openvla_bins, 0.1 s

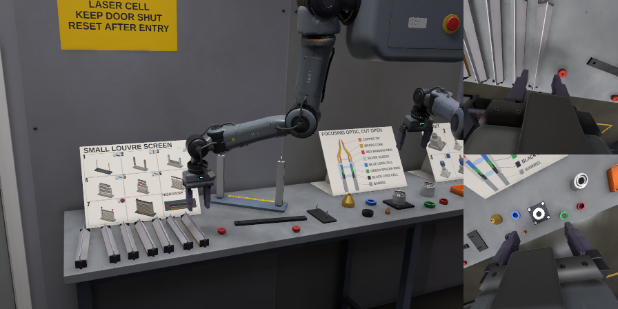R 716 -37 1637, -2 85 52, 99 -5 13, 94. L -113 173 1400, 0 96 28, 92 -10 37, 50. Base. Camera 643, 2 -97 -26

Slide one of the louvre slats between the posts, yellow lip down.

128 128 128 128 128 128 255 128 130 125 127 127 129 136 128 128 128
